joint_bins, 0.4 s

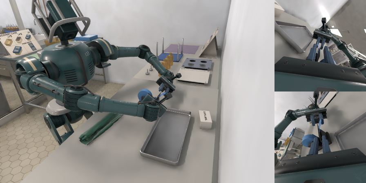R joints 85 -5 -107 36 -5 74 -63, 501 162 962, -44 84 -33, 80 20 -57, 13. L joints 61 73 -85 92 13 53 -81, 491 244 976, 37 -93 6, -73 -24 64, 24. Torso joints 353. Base. Camera 933 -485 1440, -57 67 -48, 77 63 -5

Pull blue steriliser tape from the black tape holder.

126 124 128 129 127 123 128 31 128 128 128 128 128 128 128 55 128 128 128 128
